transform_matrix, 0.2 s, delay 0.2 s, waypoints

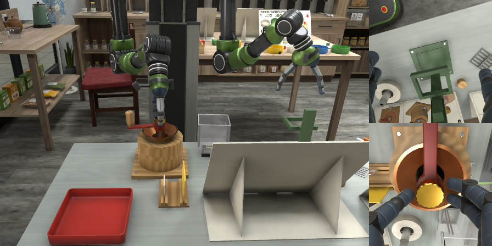R 458 -57 920, 0 0 -100, -100 -8 0, 42, tips 0 -30 145, 12 29 147, -12 29 146. L 365 448 990, 0 0 -100, 36 93 0, 126, tips 0 75 145, 12 -74 147, -12 -74 147. Base. Camera 1419 -37 1356, -90 6 -43, 6 100 1
right matrix: 0.084 -0.996 -0.001 0.458 -0.996 -0.084 0.001 -0.057 -0.001 0.001 -1.000 0.920; gripper: 0.042; thumb: 0.000 -0.030 0.145; index: 0.012 0.029 0.147; middle: -0.012 0.029 0.146
left matrix: -0.935 0.356 -0.001 0.365 0.356 0.935 0.001 0.448 0.002 0.001 -1.000 0.990; gripper: 0.126; thumb: 0.000 0.075 0.145; index: 0.012 -0.074 0.147; middle: -0.012 -0.074 0.147
base: 0.000 0.000 0.000

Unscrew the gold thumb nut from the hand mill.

right matrix: -0.321 -0.947 -0.003 0.458 -0.947 0.321 0.000 -0.057 0.000 0.003 -1.000 0.919; gripper: 0.043; thumb: 0.000 -0.031 0.145; index: 0.012 0.030 0.147
left matrix: -0.935 0.356 -0.001 0.365 0.356 0.935 0.002 0.448 0.002 0.002 -1.000 0.990
